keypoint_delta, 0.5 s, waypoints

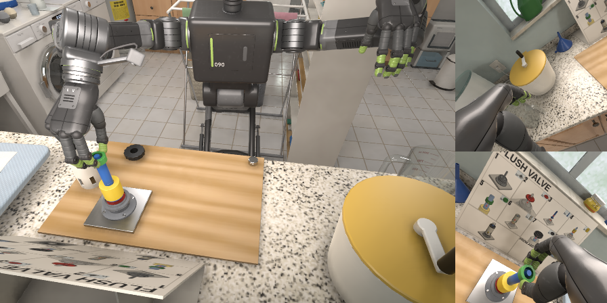R -254 364 374, 2 100 -1, -20 -1 -98, 24, tips 16 26 124, 24 65 125, 6 66 125, -10 43 56, -22 42 51. L 326 249 572, 0 100 0, 3 0 100, 96, tips 15 12 123, 21 -106 124, 4 -106 125, -13 -107 122, -28 -104 102. Camera 555, 1 68 73, 100 -1 0

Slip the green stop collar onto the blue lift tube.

R501551500496499485502499514t500513497i499493498m500494498r500499500l500500500 L500500500500500500500500500
